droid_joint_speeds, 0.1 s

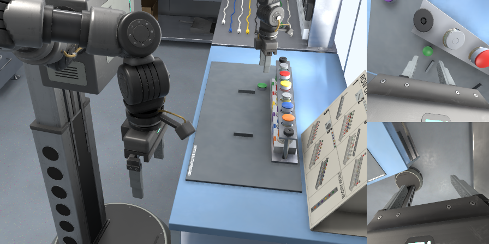R joints -18 124 19 117 -71 27 133, 394 -487 319, 0 0 -100, 0 -100 0, 110. L joints 103 49 -125 95 -64 6 -22, 516 421 108, 0 0 -100, 39 -92 0, 49. Torso joints 812. Base. Camera 651 -1112 915, -23 78 -58, 96 28 0

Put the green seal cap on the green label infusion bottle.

[0.01, 0.00, 0.00, 0.01, 0.00, 0.00, 0.01, 0.00, -0.12, -0.01, -0.01, -0.06, 0.09, -0.06, -0.03, 0.56, 0.000, 0.000, 0.000, 0.00]
